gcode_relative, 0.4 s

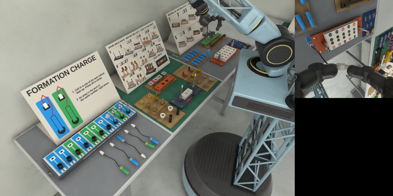R 335 -425 220, -50 -35 -79, -42 -70 58, 16, tips 0 -23 158, 30 101 173, 0 16 161, -30 100 173. Base. Camera 245 956 915, 27 -66 -70, -92 -38 1

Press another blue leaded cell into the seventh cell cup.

G91 G1 X-1.6 Y40.6 Z-3.7 A0.0 B-0.2 C-3.3 S1.4
